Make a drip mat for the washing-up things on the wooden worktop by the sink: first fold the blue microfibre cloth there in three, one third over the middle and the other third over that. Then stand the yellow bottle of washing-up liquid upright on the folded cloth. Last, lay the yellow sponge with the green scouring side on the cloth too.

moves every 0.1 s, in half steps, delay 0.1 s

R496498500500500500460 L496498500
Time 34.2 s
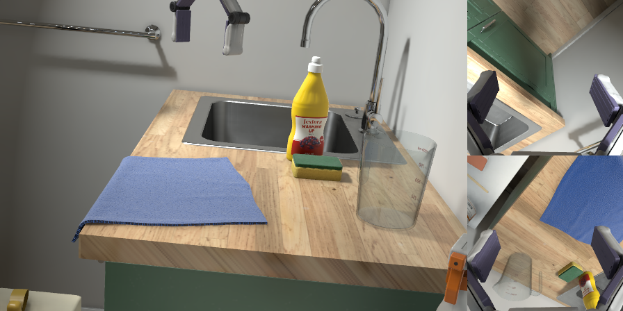C518 R493530462500600500433500574096e449450401 L395530618500600500433500574096e346431575

R499502512500504500460
R505508531500510500460
R512516561500518500474 L498500501
R517524588500526500500
R522530606501532497500
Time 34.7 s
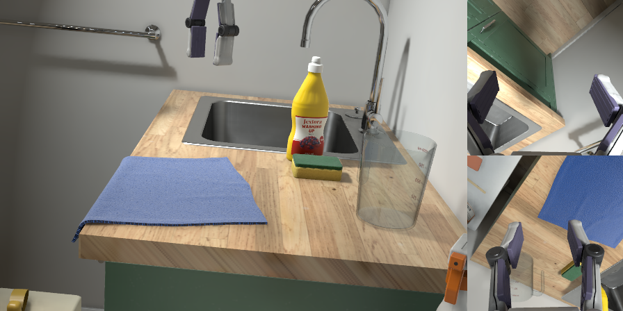C518 R495533470499600500439500579050e450444411 L395530618500600500433500574096e346431575

R523534612501534497500
R525534611504534498500
R524534609504534498500
R523532608504534498500
R521530604504532498500
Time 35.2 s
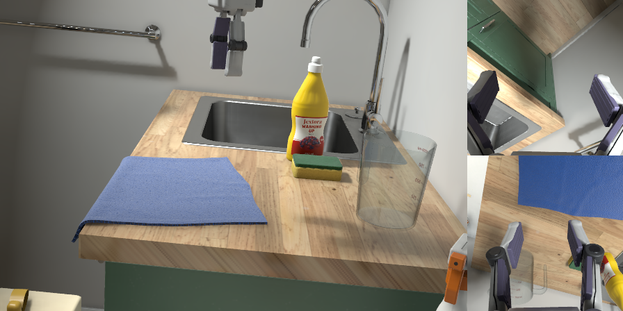C518 R501541496500600498463501593050e453440450 L395530618500600500433500574096e346431574

R517526588504526498500
R512518566504520498500
R506510537504512500500
hold
hold
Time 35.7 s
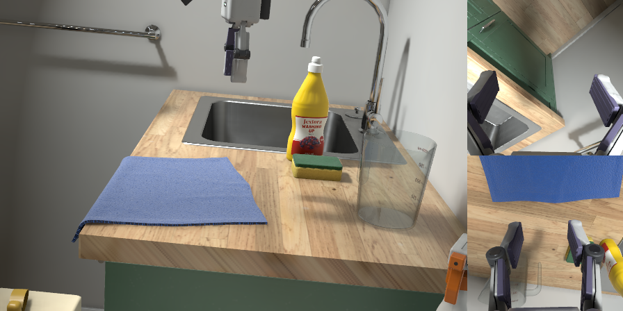C518 R505547513500600499480501598050e454446472 L395531619500600500433500574096e346431574

hold
hold
hold
hold
hold
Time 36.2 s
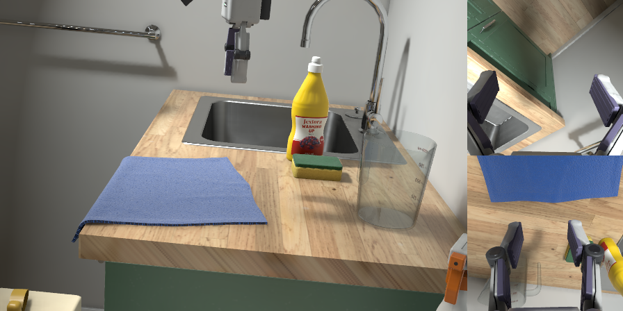C518 R505547513500600500480500598050e454446472 L395530618500600500433500574096e346431574

R496496497
hold
hold
hold
hold
R496502500 L497502499
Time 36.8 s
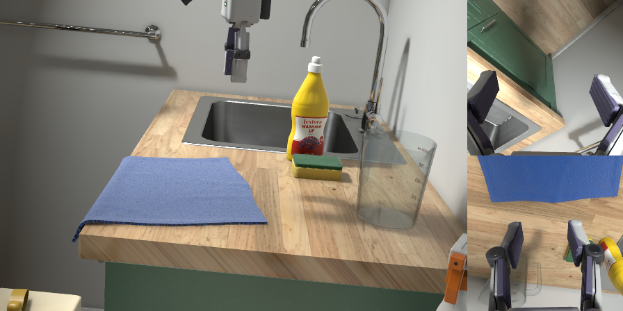C518 R505546513500600500480500598050e454446472 L395530618500600500433500574096e346431574

R496510500e502518508 L497510499e505516504
R497522499e502532508 L496524500e505530504
R497536499e501546506 L496538500e503544505
R497546499e504552507 L497548499e506552506
R497556499e505558509 L497556499e508556507
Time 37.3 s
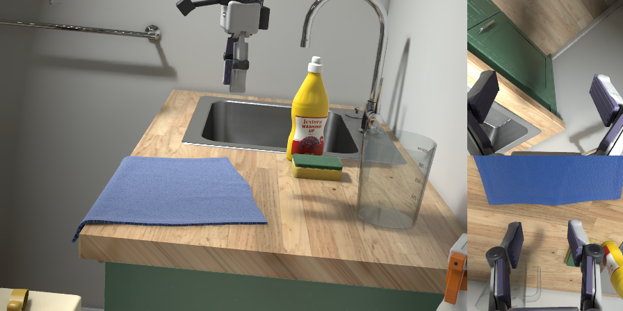C518 R505552513500600500480500598050e454450472 L394536619500600500433500574096e346435574

R497552499e505556509 L497552499e507554505
R496546497e504554507 L497546499e505552504
R496546497e503554505 L496548497e505552504
R496544497e503554505 L496546497e505552504
R497544499e502552508 L497544499e505552504
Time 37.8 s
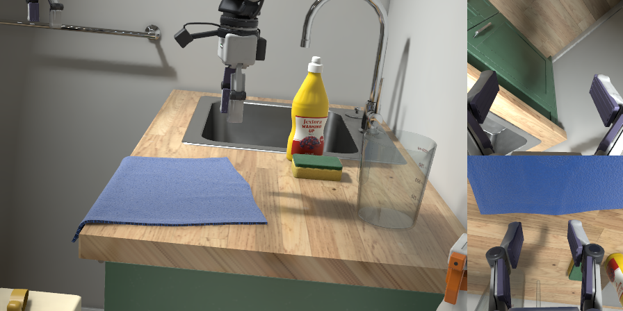C518 R504565513500600500480500598050e455462472 L394549618500600500433500574096e346447575

R497544499e502552508 L498544501e505552504
R497546499e502554508 L497546499e505552504
R497544499e502554508 L497546499e505552504
R497544499e501552506 L497544499e505552504
R497544499e501552506 L497544499e505552504
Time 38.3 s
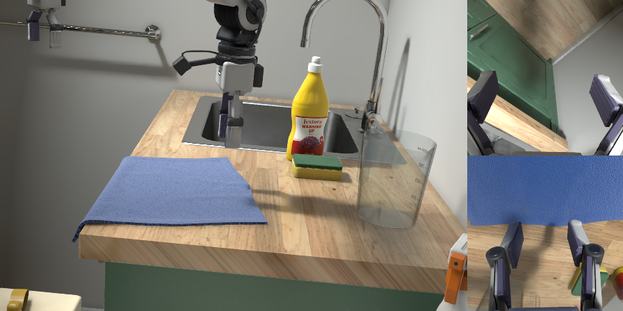C518 R505576513500600500480500598050e455474472 L394560618500600500433500574096e346459575

R497544499e501552506 L497544499e505552504
R497544499e501554506 L497546499e505552504
R497544499e503552505 L497546499e505552504
R497540499e501550506 L497542499e504550503
R497532499e499546503 L497532499e500546500
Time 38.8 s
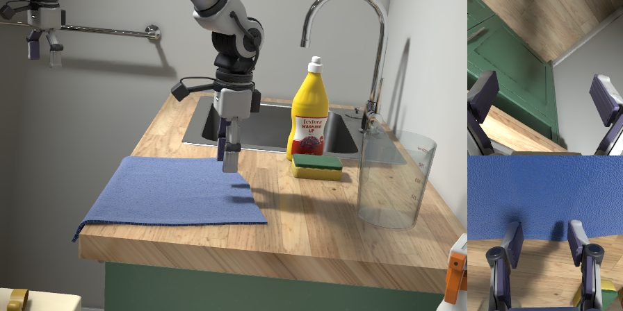C518 R504587513500600500480500598050e454485472 L394572618500600500433500574096e346470575

R499518498e499532503 L497518499e500532500
hold
hold
hold
hold
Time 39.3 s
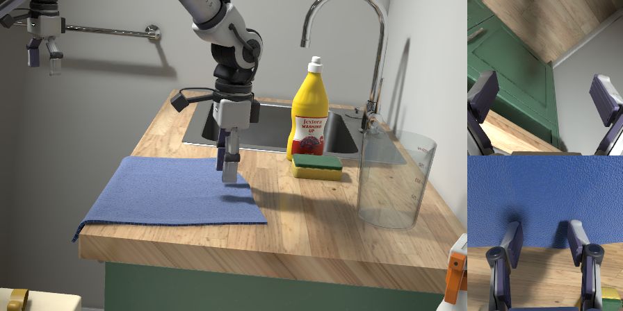C518 R505591513500600500480500598050e454491472 L394575618500600500433500574096e346476574

hold
R497514499
R497528499
R497538499
R497536499
R497522499499500498500
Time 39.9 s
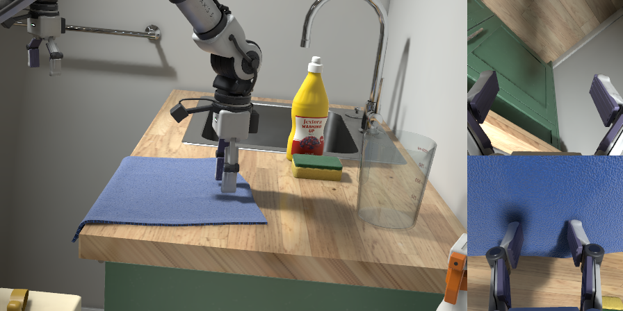C518 R505596513500600500480500598050e456493473 L394575618500600500433500574096e346476574

hold
hold
hold
hold
R497506499
R501508497
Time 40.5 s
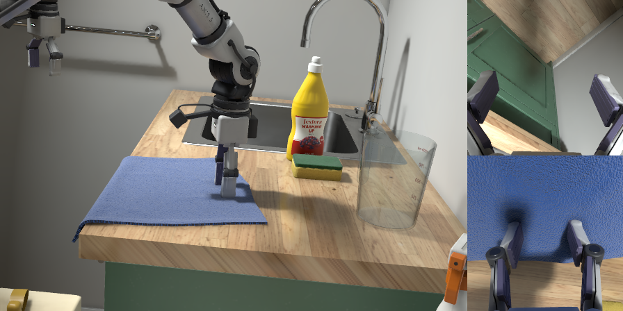C518 R505598513501600500480500598050e456494474 L394575618500600500433500574096e346476574

R516508496
R534508496
R549508494
R555508493
R557508492
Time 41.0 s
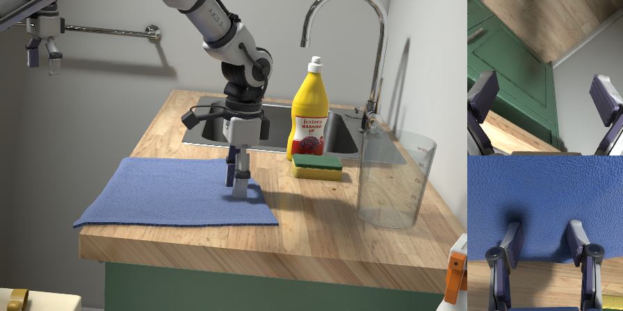C518 R511598513500600500480500598050e459498474 L394575618500600500433500574096e346476575

R554508492
R554508492
R553506493
R551504493
R545496494
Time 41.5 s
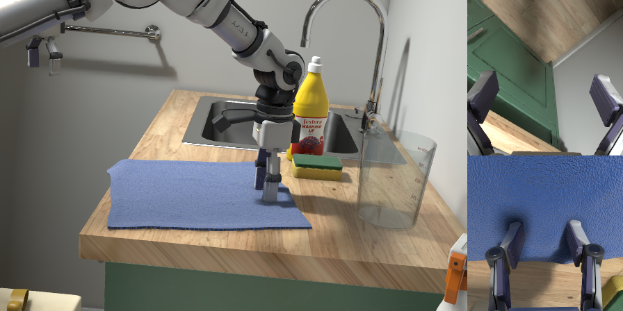C518 R524598511500600500480500598049e464506474 L394575618500600500433500574096e346476574

R531472495
R513448491499500498490
R502438470499500498490
R499450439499500498482
R504476410
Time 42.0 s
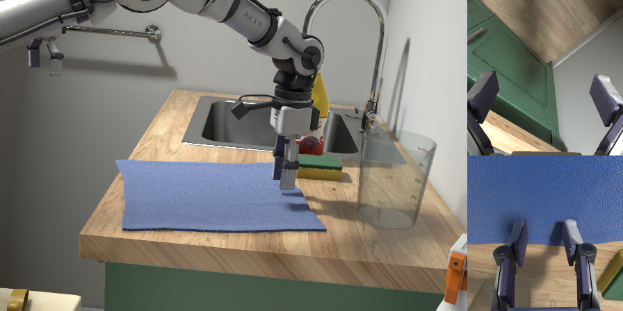C518 R530590507500600500480500598036e465507472 L394575618500600500433500574096e346476574

R508496392
R509506384 L502500499
R510506391
R507504410
R503502437498500501500
